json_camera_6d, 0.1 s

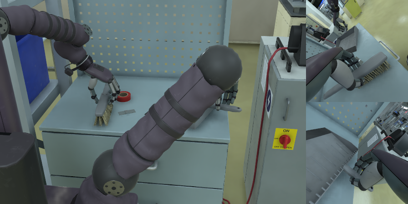R 247 11 1316, 3 88 48, 39 -45 80, 15, tips 17 27 139, 21 58 141, 4 56 139, -12 54 135, -27 55 121. L -189 -5 1355, 2 83 56, -100 -2 7, 30, tips 15 -19 139, 21 -64 141, 3 -64 141, -13 -64 136, -27 -62 120. Camera 708, -2 -87 -49
{"right": {"position": [0.247, 0.011, 1.316], "rotation": [-0.921, -0.166, 0.353, 0.389, -0.450, 0.804], "gripper": 0.015, "thumb": [0.017, 0.027, 0.139], "index": [0.021, 0.058, 0.141], "middle": [0.004, 0.056, 0.139], "ring": [-0.012, 0.054, 0.135], "little": [-0.027, 0.055, 0.121]}, "left": {"position": [-0.189, -0.005, 1.355], "rotation": [-0.066, 0.558, -0.827, -0.998, -0.020, 0.066], "gripper": 0.030, "thumb": [0.015, -0.019, 0.139], "index": [0.021, -0.064, 0.141], "middle": [0.003, -0.064, 0.141], "ring": [-0.013, -0.064, 0.136], "little": [-0.027, -0.062, 0.120]}}

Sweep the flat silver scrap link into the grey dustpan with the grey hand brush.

{"right": {"position": [0.246, 0.002, 1.333], "rotation": [-0.989, -0.040, 0.145, 0.147, -0.480, 0.865], "gripper": 0.001, "thumb": [0.014, 0.060, 0.126], "index": [0.019, 0.036, 0.131], "middle": [0.004, 0.049, 0.136], "ring": [-0.012, 0.051, 0.134], "little": [-0.027, 0.055, 0.121]}, "left": {"position": [-0.189, -0.004, 1.356], "rotation": [-0.066, 0.558, -0.827, -0.998, -0.021, 0.065], "gripper": 0.015, "thumb": [0.015, -0.048, 0.131], "index": [0.020, -0.048, 0.135], "middle": [0.004, -0.055, 0.138], "ring": [-0.012, -0.059, 0.134], "little": [-0.027, -0.062, 0.120]}}
